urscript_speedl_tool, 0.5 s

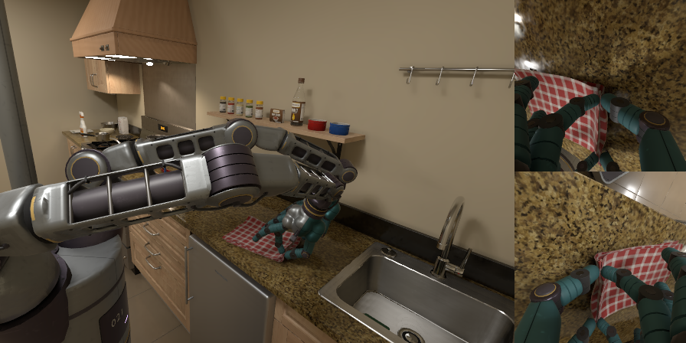R 156 620 921, -28 92 29, -82 -38 42, 1, tips 0 -16 232, 37 124 232, 0 13 234, -37 124 232. L 248 620 1073, -34 92 18, 79 39 -47, 0, tips 0 16 232, 37 -125 232, 0 -13 235, -37 -125 232. Camera 669, 2 31 95, 100 -7 0

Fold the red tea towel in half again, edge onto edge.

speedl(in_tool([0.001, -0.004, 0.000, -0.01, 0.00, 0.01]), a=5) # right
rq_move(255) # right
set_thumb([0.000, 0.000, 0.000]) # right
set_index([0.000, 0.000, 0.000]) # right
set_middle([0.000, 0.000, 0.000]) # right
set_ring([0.000, 0.000, 0.000]) # right
speedl(in_tool([0.000, 0.002, 0.001, 0.00, 0.00, 0.00]), a=5) # left
rq_move(255) # left
set_thumb([0.000, 0.000, 0.000]) # left
set_index([0.000, 0.000, 0.000]) # left
set_middle([0.000, 0.000, 0.000]) # left
set_ring([0.000, 0.000, 0.000]) # left
